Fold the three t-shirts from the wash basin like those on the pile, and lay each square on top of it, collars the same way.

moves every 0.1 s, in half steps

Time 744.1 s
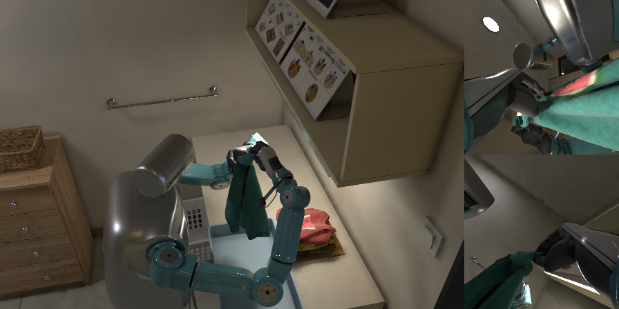C537 R513708525462541583483409537000t515541623i520556625m504554624e518768442 L501730533517502401584552515002t515459623i521442625m504442624e477794602

R514514498500516500500 L499492507497494525500
R515514500500514500500 L499494509497494525500
R515512500500514500500 L499494509495496526500e479508523
R517510500500514500500 L499494509496496527500
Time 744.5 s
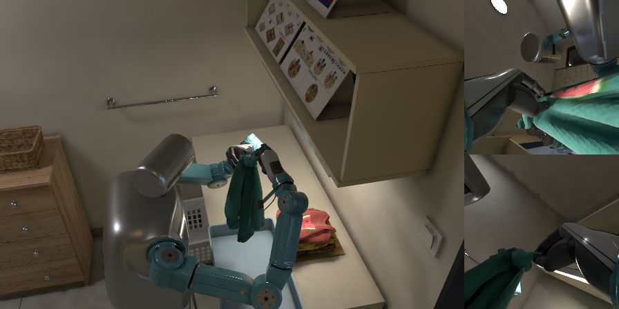C537 R517710526471541587487409539000t515541623i520556625m504554624e517770438 L501729534520503402572567517002t515459623i521443625m504442624e474796606

R514510498500516500500e493500473 L499494509498494527500
R512510497500514500500 L499494507498496522500
L500496504498498512500
hold
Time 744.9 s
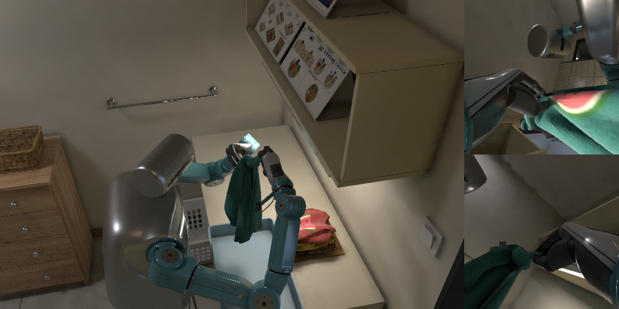C537 R519712525478541589490409540000t515541623i520556625m504554624e516770434 L501728535522505403563576518002t515459623i521443625m504442624e470797610

R501500502 L500500500
hold
hold
hold
